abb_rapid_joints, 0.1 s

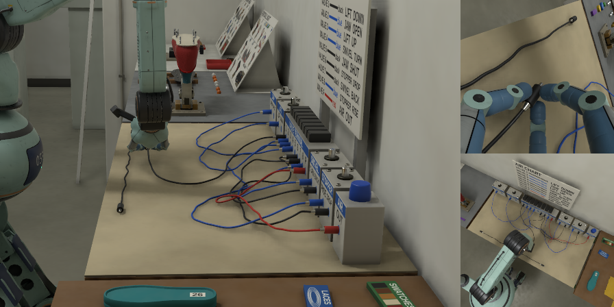R joints 12 47 124 -109 -58 60, 319 123 827, -9 82 -56, 82 39 43, 12, tips 0 -15 146, 11 6 145, -12 8 146. Torso joints 280. Base. Camera 401 -1763 1344, 7 96 -28, 100 -6 2
MoveAbsJ [12.2,46.9,123.7,-109.4,-57.9,60.4], vmax, fine, tool0;
g_MoveTo 12.2;
Set_thumb [0.0,-15.4,146.0];
Set_index [10.6,5.9,144.5];
Set_middle [-12.3,8.0,146.1];
Set_torso [280.0];
Set_base [0.0,0.0,0.0];

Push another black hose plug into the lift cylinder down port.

MoveAbsJ [10.9,42.3,125.6,-106.2,-58.8,58.0], vmax, fine, tool0;
g_MoveTo 0.0;
Set_thumb [0.0,-12.4,145.0];
Set_index [10.3,6.2,144.3];
Set_middle [-10.3,4.0,145.1];
Set_base [-0.1,0.0,0.0];
